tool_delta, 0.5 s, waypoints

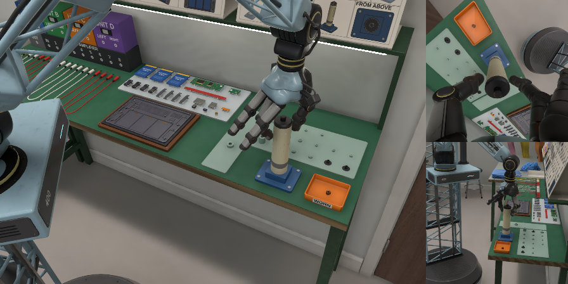R 141 601 724, -4 100 -2, -91 -4 -42, 54, tips 0 -40 176, 30 124 157, 0 37 178, -30 125 157. Base. Camera 773, -4 66 75, 100 6 0

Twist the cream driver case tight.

R500500499500500501482t500510500i500500501m500490500r500500500 B500500500
